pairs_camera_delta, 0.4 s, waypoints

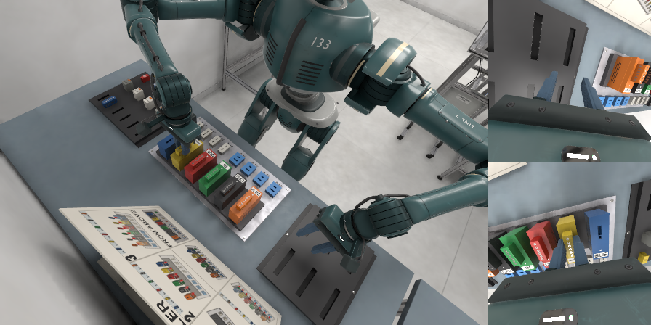R -172 -41 705, -11 54 84, -74 -61 29, 15. L 161 194 620, -52 44 73, -66 -75 -1, 46. Base. Camera 668, 11 -53 -84

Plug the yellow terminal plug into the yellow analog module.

R: position x=-2 y=+5 z=+9 rotation rx=+0.1 ry=-0.2 rz=+0.0 grip=-15 | L: position x=+0 y=+0 z=+0 | base forward=+0 left=+0 turn_left=+0.0
